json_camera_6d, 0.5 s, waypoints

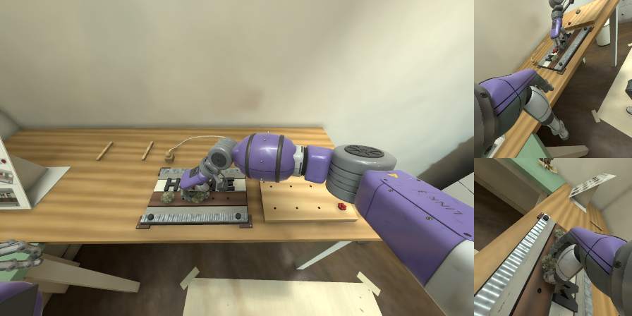R -138 132 549, 0 68 73, -100 1 -1, 36, tips 14 19 124, 24 70 125, 6 70 125, -10 43 55. L -458 248 305, 0 69 73, -50 63 -59, 93, tips 15 8 124, 21 -98 127, 4 -102 125, -12 -103 122. Base. Head 0 47. Camera 500, 0 -69 -73
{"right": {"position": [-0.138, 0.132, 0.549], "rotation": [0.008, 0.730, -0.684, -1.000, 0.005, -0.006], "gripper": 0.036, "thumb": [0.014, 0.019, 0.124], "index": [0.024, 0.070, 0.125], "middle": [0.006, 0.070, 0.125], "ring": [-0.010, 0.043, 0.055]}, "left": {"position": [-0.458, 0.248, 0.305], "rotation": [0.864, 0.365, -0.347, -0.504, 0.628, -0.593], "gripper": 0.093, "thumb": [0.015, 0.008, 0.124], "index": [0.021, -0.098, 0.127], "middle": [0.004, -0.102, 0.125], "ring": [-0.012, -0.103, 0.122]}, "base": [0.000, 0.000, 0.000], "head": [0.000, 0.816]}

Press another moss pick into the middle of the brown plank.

{"right": {"position": [-0.138, 0.133, 0.550], "rotation": [0.008, 0.725, -0.689, -1.000, 0.007, -0.004], "gripper": 0.049, "thumb": [0.014, 0.014, 0.124], "index": [0.024, 0.078, 0.125], "middle": [0.006, 0.079, 0.125], "ring": [-0.010, 0.042, 0.060]}, "left": {"position": [-0.458, 0.248, 0.305], "rotation": [0.864, 0.363, -0.348, -0.503, 0.627, -0.594], "gripper": 0.094, "thumb": [0.015, 0.009, 0.124], "index": [0.021, -0.101, 0.126], "middle": [0.004, -0.103, 0.125], "ring": [-0.013, -0.103, 0.122]}, "base": [0.000, 0.000, 0.000], "head": [0.000, 0.817]}
